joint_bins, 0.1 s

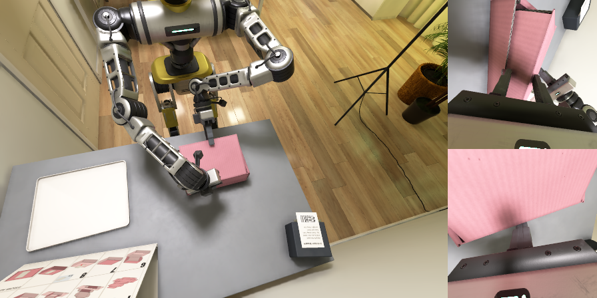R joints 66 5 -57 42 72 -83 29, 571 -25 74, -6 36 -93, 2 93 36, 0. L joints 91 10 -119 123 32 -91 34, 405 13 119, 74 -1 -67, 67 -1 74, 44. Torso joints 394. Base. Camera 799 -104 801, -44 20 -87, 31 95 6

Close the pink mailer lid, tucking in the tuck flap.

128 128 128 128 128 128 128 0 129 132 134 125 144 136 118 113 128 128 128 128
